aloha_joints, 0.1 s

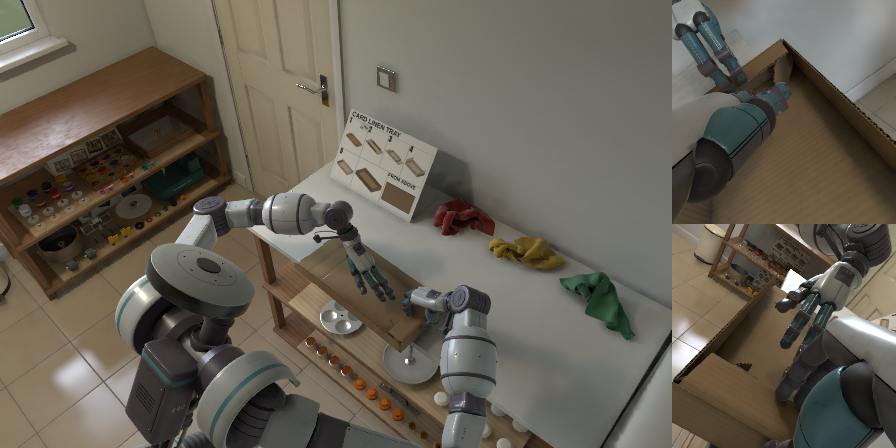R joints 87 56 -45 102 110 -76 -53, 688 -218 864, 1 18 -98, 2 98 18, 45, tips 22 28 153, 30 91 155, 6 96 155. L joints 106 42 -73 102 101 -65 -40, 690 30 827, -1 -4 -100, 6 100 -4, 35, tips 73 -128 92, 38 -177 119, 7 -189 126. Torso joints 305. Base. Camera -144 -809 2293, 47 53 -71, 71 -70 -6
[1.852, 0.730, -1.275, 1.786, 1.770, -1.143, -0.689, 0.30, 0.073, -0.128, 0.092, 0.038, -0.177, 0.119, 0.007, -0.189, 0.126, 1.523, 0.978, -0.790, 1.782, 1.913, -1.322, -0.927, 0.38, 0.022, 0.028, 0.153, 0.030, 0.091, 0.155, 0.006, 0.096, 0.155, 0.305, 0.000, 0.000, 0.000]

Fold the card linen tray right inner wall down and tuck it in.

[1.846, 0.699, -1.267, 1.740, 1.818, -1.200, -0.808, 0.30, 0.073, -0.128, 0.092, 0.038, -0.177, 0.119, 0.006, -0.189, 0.126, 1.522, 0.975, -0.798, 1.775, 1.904, -1.327, -0.927, 0.25, 0.025, 0.052, 0.147, 0.029, 0.071, 0.150, 0.006, 0.082, 0.151, 0.305, 0.000, 0.000, 0.000]
